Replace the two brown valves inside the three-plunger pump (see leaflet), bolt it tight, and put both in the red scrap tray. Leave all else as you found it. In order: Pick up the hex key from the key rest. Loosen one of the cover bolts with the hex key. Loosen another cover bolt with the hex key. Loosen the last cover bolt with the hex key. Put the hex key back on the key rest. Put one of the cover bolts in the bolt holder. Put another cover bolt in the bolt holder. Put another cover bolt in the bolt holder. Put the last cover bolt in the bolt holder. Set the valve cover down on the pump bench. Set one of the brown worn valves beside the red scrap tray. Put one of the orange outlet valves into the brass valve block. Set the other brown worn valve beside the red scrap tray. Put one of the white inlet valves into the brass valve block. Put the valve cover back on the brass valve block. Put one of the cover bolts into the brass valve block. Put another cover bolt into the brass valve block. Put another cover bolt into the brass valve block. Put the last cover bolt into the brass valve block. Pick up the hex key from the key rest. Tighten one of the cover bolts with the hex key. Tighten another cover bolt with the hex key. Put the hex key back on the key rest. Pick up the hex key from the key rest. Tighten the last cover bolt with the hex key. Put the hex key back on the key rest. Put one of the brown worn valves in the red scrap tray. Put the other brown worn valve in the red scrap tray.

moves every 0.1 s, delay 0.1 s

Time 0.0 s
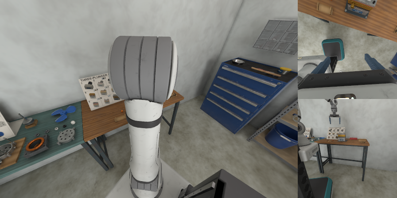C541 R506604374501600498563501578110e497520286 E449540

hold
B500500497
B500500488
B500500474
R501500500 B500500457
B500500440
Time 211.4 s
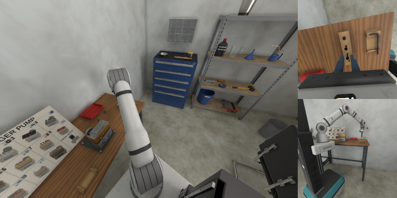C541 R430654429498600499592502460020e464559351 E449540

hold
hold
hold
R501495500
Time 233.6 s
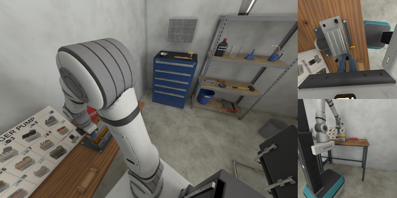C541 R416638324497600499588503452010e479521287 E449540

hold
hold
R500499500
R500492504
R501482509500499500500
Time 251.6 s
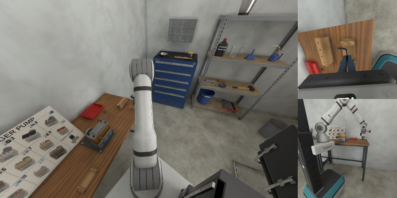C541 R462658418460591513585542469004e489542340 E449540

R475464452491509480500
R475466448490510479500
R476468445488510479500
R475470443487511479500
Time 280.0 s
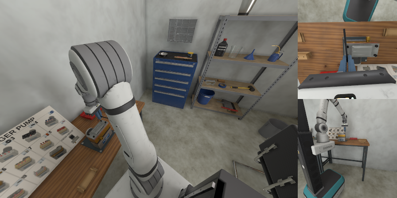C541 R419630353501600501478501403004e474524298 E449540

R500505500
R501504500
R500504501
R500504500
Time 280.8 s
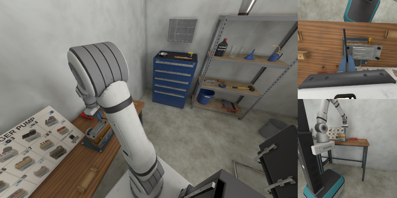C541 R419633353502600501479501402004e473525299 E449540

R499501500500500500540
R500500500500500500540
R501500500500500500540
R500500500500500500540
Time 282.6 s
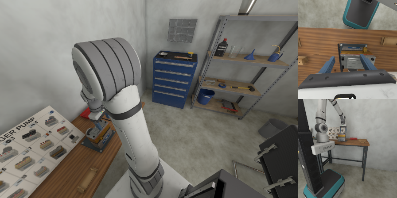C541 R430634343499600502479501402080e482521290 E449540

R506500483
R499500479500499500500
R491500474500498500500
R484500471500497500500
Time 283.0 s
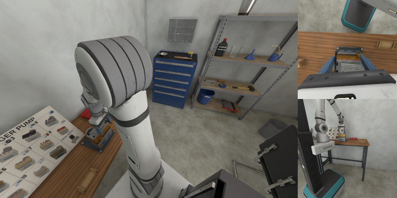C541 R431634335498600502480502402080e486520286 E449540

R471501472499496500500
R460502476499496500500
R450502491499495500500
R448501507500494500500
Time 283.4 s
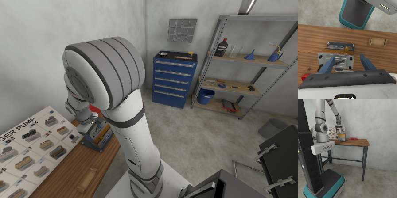C541 R416634326499600502486502401080e479521287 E449540

R455499527500493501500
R468499540500492501500
R488498552500491501500
R505499556500490500500
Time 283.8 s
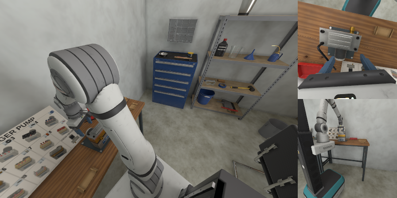C541 R403634340498600501497501400080e467526297 E449540

R525498552500490500500
R539497541500489500500
R553497525500488500500
R559499508501487500500
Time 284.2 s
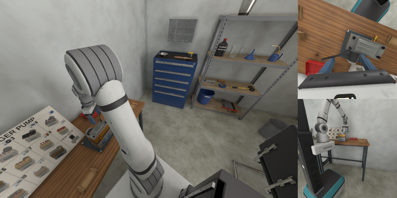C541 R416633357498600500512500401080e471526302 E449540

R556501487501487500500
R548502469501487500500
R533503455500486500500
R518503448500485499500
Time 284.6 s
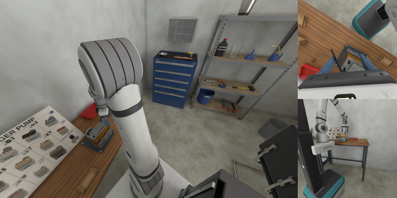C541 R435634348497600501531502405080e484521291 E449540

R498501448500484499500
R480499454500483499500
R465497468499483500500
R456498484499483500500
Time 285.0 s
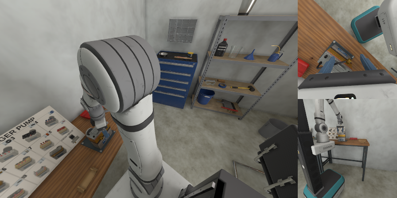C541 R429634330498600501552502414080e487520284 E449540

R453499506499482500500
R455500524499481500500
R466500542500481500500
R480499554500481501500
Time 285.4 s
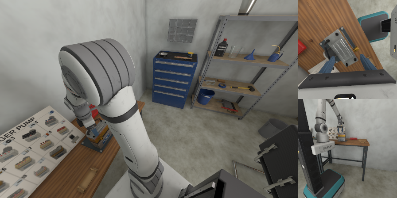C541 R413634337499600500572501431080e474523292 E449540

R500499559500481501500
R516500558500480501500
R535501549500479500500
R548500539501479500500
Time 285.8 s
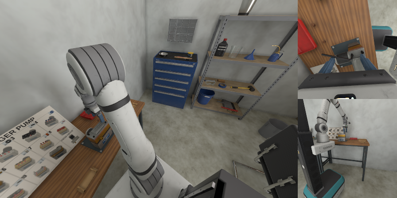C541 R417634360498600498588501453080e471526303 E449540

R556499521501479500500
R555499504501479500500
R548501483501478500500
R538502468501477499500
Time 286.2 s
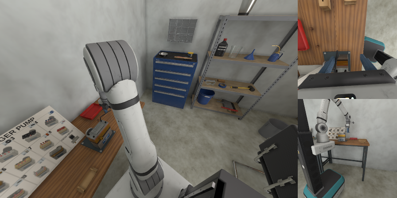C541 R440634361497600498599502485080e481523299 E449540

R521501457500477499500
R503500454500477499500
R482500459500477499500
R466500468500477500500
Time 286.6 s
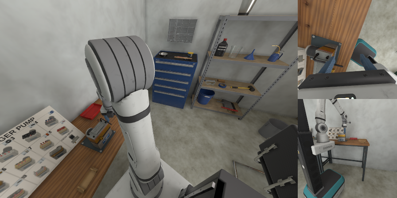C541 R440634346499600499599501514080e487520288 E449540

R452499483499477500500
R444499498499477500500
R443499518499477500500
R448500534500477500500
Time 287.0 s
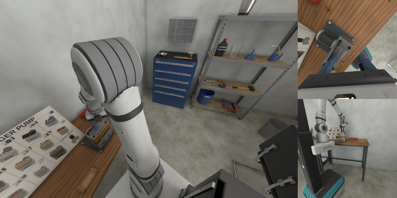C541 R420634344500600498590501544080e477522294 E449540

R462500545500477501500
R475501547500476501500
R489500544500476501500
R496500537500478500500
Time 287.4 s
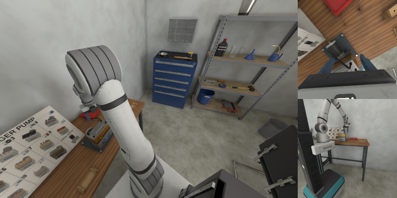C541 R409634361501600497570501571080e466528306 E449540

R499499522500486500500
R500500508
hold
hold
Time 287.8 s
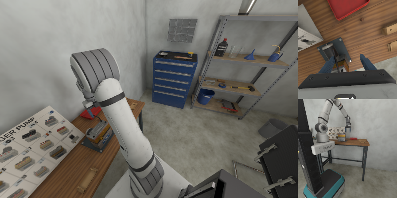C541 R409634367501600497561502580080e465530310 E449540

R500499500
R500499504500495500500
R499499511500486500500
R502500519500479500500
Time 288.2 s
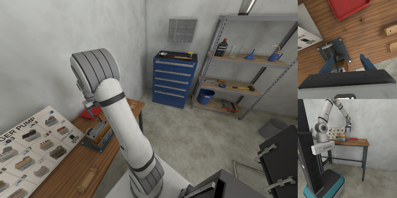C541 R408634369501600498550502586080e464531311 E449540

R509500524501476501500
R520500523500476501500
R530500519500477500500
R537501508500477500500
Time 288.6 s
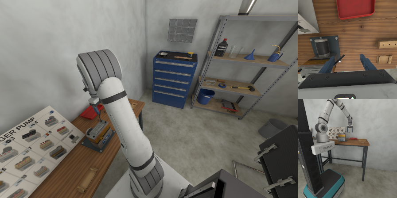C541 R415634377501600498524502597080e466531314 E449540

R540500494501477500500
R537499476501477500500
R527499462501477499500
R511500452500477499500
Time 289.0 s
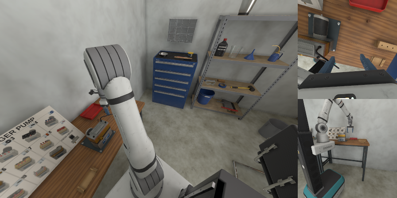C541 R430634369501600499491501600080e475526306 E449540

R494500447500477499500
R476501449499478500500
R459502456499478500500
R447503471499479500500
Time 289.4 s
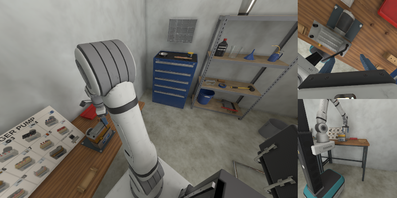C541 R422634350502600500461501592080e476523297 E449540

R441502488500479500500
R443500507500479500500
R450500524499479500500
R463500536499480501500
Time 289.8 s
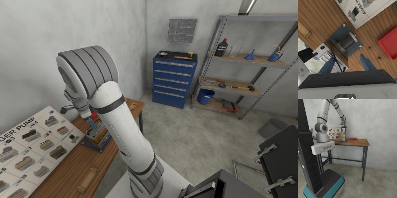C541 R401634350503600501435502576080e462529303 E449540

R479500544500481501500
R498499544500481501500
R514501542500481501500
R528502531500482500500
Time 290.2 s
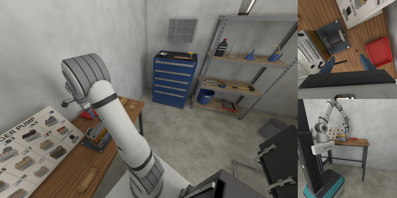C541 R398635367502600500417502556080e458534312 E449540

R539501517501482500500
R545500498501482500500
R547499481501483500500
R539499465500484500500
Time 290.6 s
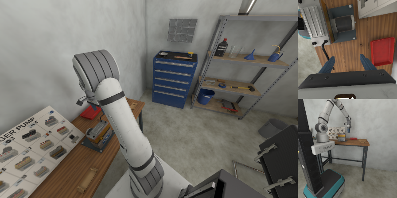C541 R415635369502600501406501534080e467530310 E449540

R528497452500484500500
R511497445500485500500
R493498444500486499500
R476500450499486499500
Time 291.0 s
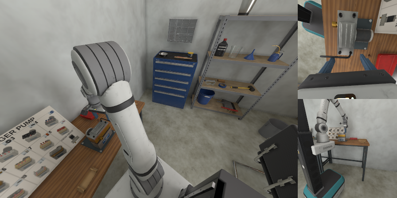C541 R420634349501600502401501514080e475523297 E449540

R462500459499487499500
R454499474499487500500
R449499493500488500500
R452500513499489500500
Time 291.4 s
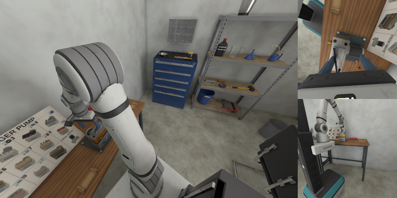C541 R404634338502600502400502495080e467525296 E449540

R461500528499490500500
R476499539500491501500
R492499546500491501500
R510500546500492501500
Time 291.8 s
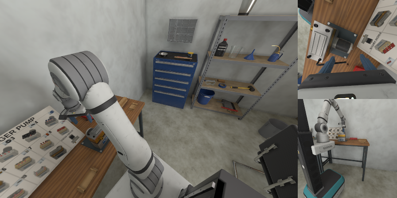C541 R393634351501600502402502482080e458531305 E449540

R524502541500493501500
R537500528501494501500
R545498512501495500500
R545497495501495500500
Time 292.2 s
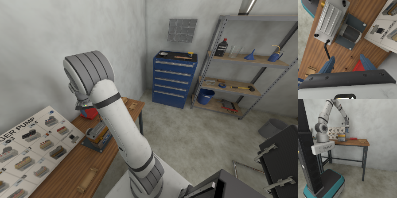C541 R406634363500600502404501473080e463530308 E449540

R540500480500496500500
R529502471500497499500
R519502468
R511502471500504499500
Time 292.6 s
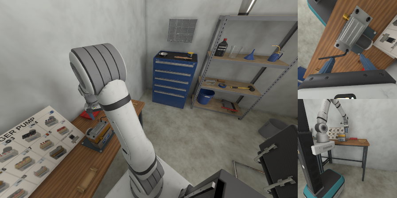C541 R419634354500600503405501469080e472525300 E449540

R508502478499512500500
R506502482499519500500
R503501484499522500500
R499500483499522499500
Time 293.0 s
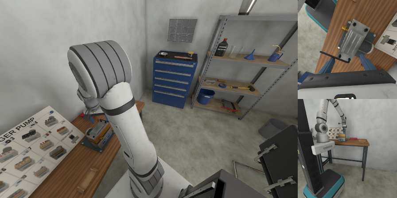C541 R421635347500600503401501488080e475523295 E449540

R496500482499523499500
R493500481499523500500
R490499482499523500500
R485499484498524500500
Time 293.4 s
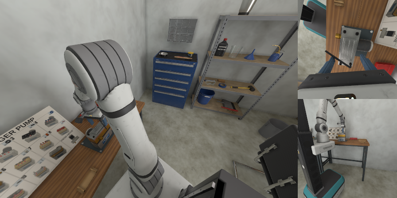C541 R419635342502600503401501516081e475523293 E449540

R481500488498524501500
R478500493499525501500
R477500498499527501500
R480500500499523501500
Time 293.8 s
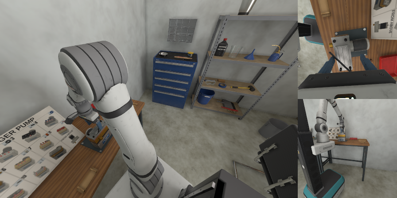C541 R412635339503600502411502546081e471524294 E449540

R486500500499514502500
hold
hold
R486499503500512502500
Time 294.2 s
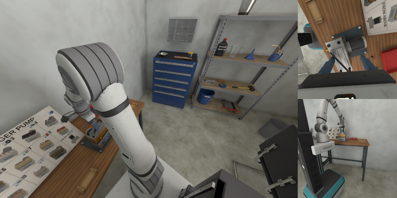C541 R411635340503600501416502554082e470524295 E449540

R481499507500522502500
R475498515500532502500
R474497522500539502500
R476497529501542502500
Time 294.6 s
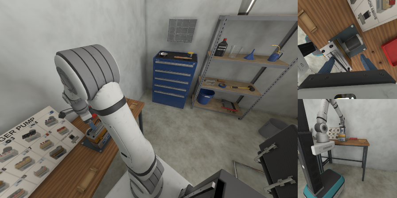C541 R405634344504600499441503581082e465526300 E449540

R481497533502543502500
R486497536502542502500
R490498538502541502500
R495498537503536502500
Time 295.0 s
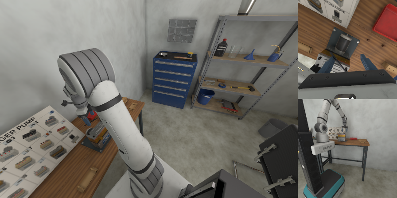C541 R402633354504600496491504600083e462529306 E449540

R498497532503529502500
R498498524504519502506
R497498518
hold
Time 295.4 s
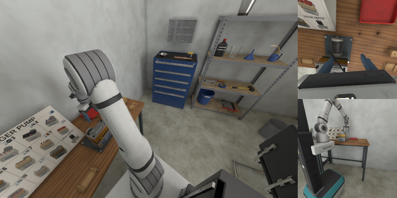C541 R402632360503600496516504599083e462530309 E449540

hold
hold
hold
hold
